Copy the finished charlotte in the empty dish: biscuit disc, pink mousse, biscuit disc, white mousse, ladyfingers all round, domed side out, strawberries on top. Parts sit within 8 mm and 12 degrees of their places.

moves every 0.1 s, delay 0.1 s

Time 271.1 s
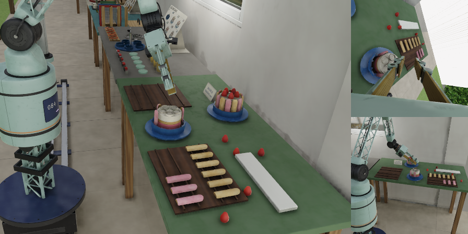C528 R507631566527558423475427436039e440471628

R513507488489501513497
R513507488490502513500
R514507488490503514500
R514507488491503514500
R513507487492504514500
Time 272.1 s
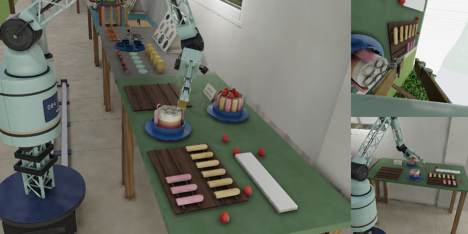C528 R521640551487540409516410459042e471503626

R515512485501508514497
R514511486503508513500
R513510486504508512500
R513512487506507512500
R513512488507507511500
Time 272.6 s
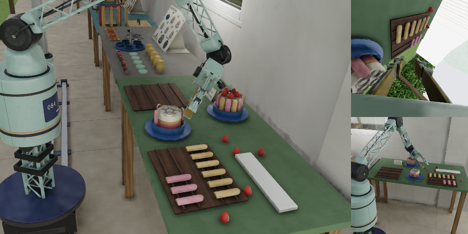C528 R529646544461538416531420449042e484523617

R512511488508507510500
R512511488510506509500
R510511489511506508500
R509510491512506508500
R510511491513505507500
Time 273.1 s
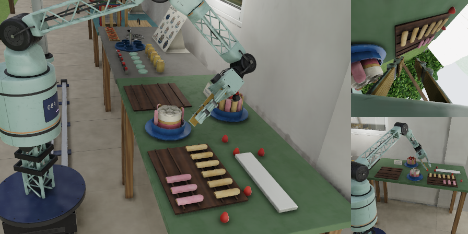C528 R535652538441544432537439430041e492542605

R509511490514504506500
R509510490514504505500
R509510491514504504500
R507510492514503504500
R505509493513502503500
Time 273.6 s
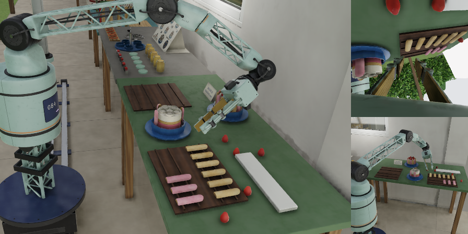C528 R541658534430553452534466412041e495560593

R505509494512501502500
R504507495512501502500
R504506496511501501500
R502507496509500501500
R501507497508500501500
